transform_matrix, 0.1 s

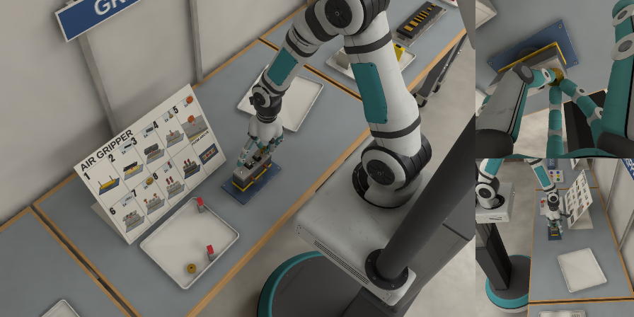R 432 -19 119, 0 -1 -100, -99 -16 0, 12, tips 0 -13 145, 95 -31 142, 9 12 145, -8 12 145, -94 -30 143. Base. Camera -55 656 1217, 38 -44 -81, -74 -67 1
matrix: 0.161 -0.987 0.000 0.432 -0.987 -0.161 -0.014 -0.019 0.014 0.003 -1.000 0.119; gripper: 0.012; thumb: 0.000 -0.013 0.145; index: 0.095 -0.031 0.142; middle: 0.009 0.012 0.145; ring: -0.008 0.012 0.145; little: -0.094 -0.030 0.143
base: 0.000 0.000 0.000

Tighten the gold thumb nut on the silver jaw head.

matrix: 0.154 -0.988 0.002 0.432 -0.988 -0.154 -0.010 -0.018 0.011 -0.001 -1.000 0.115; gripper: 0.000; thumb: 0.000 -0.010 0.144; index: 0.093 -0.031 0.143; middle: 0.007 0.010 0.144; ring: -0.007 0.009 0.144; little: -0.093 -0.030 0.143
